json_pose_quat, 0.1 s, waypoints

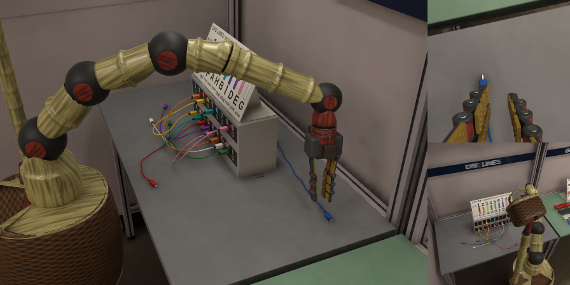R 724 -341 934, -5 -15 -99, -98 19 2, 24. Base. Camera 83 -1185 1737, 31 80 -52, 93 -38 -3
{"arm": {"position": [0.724, -0.341, 0.934], "rotation": [0.070, 0.636, -0.767, 0.043], "gripper": 0.024}, "base": [0.000, 0.000, 0.000]}

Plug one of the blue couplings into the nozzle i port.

{"arm": {"position": [0.753, -0.344, 0.914], "rotation": [0.070, 0.626, -0.775, 0.049]}}
